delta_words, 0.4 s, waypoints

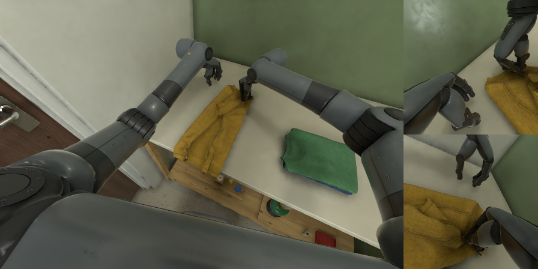R 204 530 544, 8 97 -21, -38 23 90, 0, tips 14 47 123, 24 49 124, 6 53 126, -13 47 121. L 57 497 631, 14 99 -3, -66 7 -75, 36, tips 17 -21 123, 26 -73 125, 6 -73 125, -15 -73 121. Base. Head 11 57. Camera 1333, 0 84 54, 100 0 0

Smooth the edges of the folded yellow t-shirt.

R right 13 near 8 tipaway 0t507528486i499484493m500489494r500500500 L down 1 open 1t500500501i500500500m500500500r500500500 B500500500
